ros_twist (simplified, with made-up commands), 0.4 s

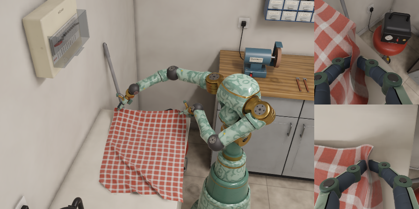R 438 -569 964, 53 -31 -79, -50 -87 0, 0, tips 0 -4 96, 0 4 96. L 145 -311 966, 0 -78 -62, -100 0 0, 0, tips 0 -7 94, 0 -14 95. Camera 1179 924 2169, -46 -67 -58, -82 57 -1

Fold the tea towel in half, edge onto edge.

right_twist: {linear: {x: -0.005, y: 0.008, z: 0.198}, angular: {x: -0.17, y: -0.26, z: -0.09}}
right_gripper: {position: 0.000}
right_thumb: {thumb_x: 0.000, thumb_y: -0.013, thumb_z: 0.017}
right_index: {index_x: 0.000, index_y: 0.013, index_z: 0.022}
left_twist: {linear: {x: -0.002, y: 0.012, z: 0.207}, angular: {x: -0.17, y: 0.00, z: 0.00}}
left_gripper: {position: 0.000}
left_thumb: {thumb_x: 0.000, thumb_y: 0.003, thumb_z: 0.003}
left_index: {index_x: 0.000, index_y: -0.001, index_z: 0.003}
